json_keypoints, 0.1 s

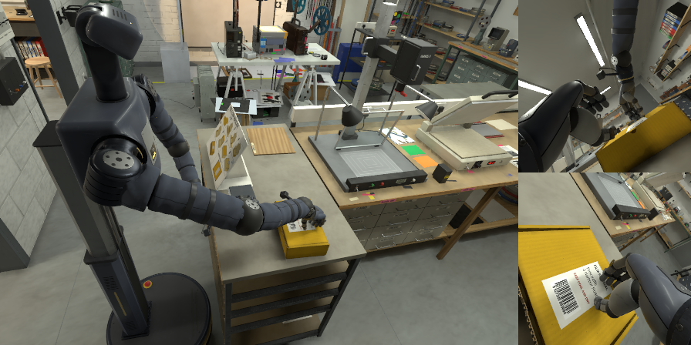R 686 -45 951, 2 2 -100, 83 56 2, 30, tips 14 25 124, 21 70 125, 4 70 125, -12 70 122, -28 71 110. L 470 10 986, 93 -16 -33, -31 14 -94, 37, tips 15 -21 124, 21 -73 125, 4 -73 125, -12 -73 122, -28 -75 109. Base. Camera 261 -765 1860, 20 75 -63, 98 -20 8
{"right": {"points": [684.1, -47.4, 1070.8, 665.8, -59.3, 950.2, 706.9, -31.6, 951.4], "thumb": [14.1, 25.1, 123.8], "index": [20.8, 69.5, 125.2], "middle": [3.5, 70.0, 125.5], "ring": [-12.3, 70.0, 121.6], "little": [-27.7, 71.4, 109.6]}, "left": {"points": [358.0, 28.7, 1025.5, 460.8, 13.7, 959.1, 478.5, 6.0, 1012.4], "thumb": [14.9, -21.3, 124.2], "index": [20.8, -72.9, 125.3], "middle": [3.9, -73.1, 125.1], "ring": [-12.2, -72.9, 121.6], "little": [-27.6, -75.3, 108.8]}, "base": [0.0, 0.0, 0.000]}

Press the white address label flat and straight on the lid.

{"right": {"points": [681.6, -50.7, 1084.2, 662.6, -63.1, 963.6, 705.5, -34.5, 964.9], "thumb": [14.3, 23.9, 123.9], "index": [20.9, 70.5, 125.2], "middle": [4.1, 70.5, 125.5], "ring": [-12.3, 71.0, 121.6], "little": [-27.8, 71.5, 109.6]}, "left": {"points": [353.6, 29.7, 1028.0, 455.8, 15.1, 959.5, 474.8, 6.7, 1016.9], "thumb": [14.6, -18.5, 124.2], "index": [20.7, -74.6, 125.3], "middle": [3.9, -74.2, 125.1], "ring": [-12.2, -75.6, 121.6], "little": [-27.6, -77.7, 108.8]}, "base": [-0.1, 0.0, 0.000]}
